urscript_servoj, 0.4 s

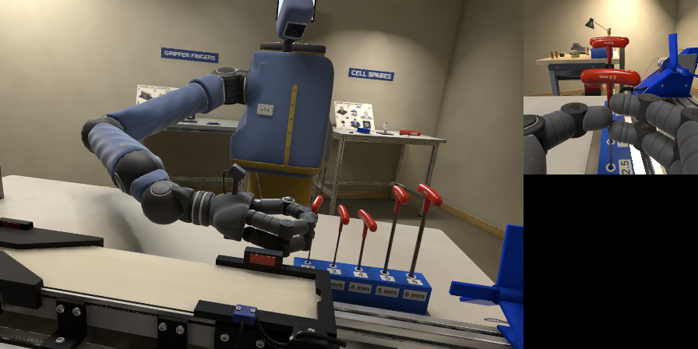R joints 69 27 -76 79 -21 41 157, 884 186 878, -9 99 -3, 99 9 -8, 0, tips 0 -10 159, 15 8 160, -15 8 160. Torso joints 499. Base. Camera 1396 182 1087, -95 -17 -25, -20 98 8
servoj([1.2083, 0.4637, -1.3218, 1.3855, -0.3744, 0.7116, 2.7406])
rq_move(255)
set_thumb([0.000, -0.010, 0.159])
set_index([0.015, 0.008, 0.160])
set_middle([-0.015, 0.008, 0.160])
set_torso([0.499])
set_base([0.000, 0.000, 0.0000])

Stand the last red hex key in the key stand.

servoj([1.2035, 0.4626, -1.3231, 1.3839, -0.3737, 0.7120, 2.7353])
set_thumb([0.000, -0.007, 0.157])
set_index([0.015, 0.006, 0.159])
set_middle([-0.015, 0.007, 0.159])
set_base([0.000, 0.000, 0.0003])
